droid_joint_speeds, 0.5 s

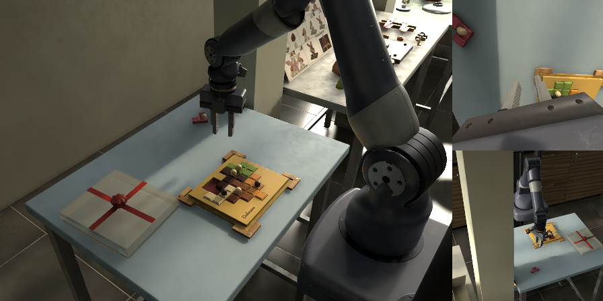R joints 11 40 87 0 53 -120, 514 -85 72, 0 0 -100, -94 -33 0, 32. Torso joints 517. Base. Camera 2 622 660, 46 -65 -60, -81 -58 0

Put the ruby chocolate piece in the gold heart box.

[0.11, 0.39, -0.69, -0.01, 0.32, -0.60, 0.71, 0.000, 0.000, 0.000, 0.000]
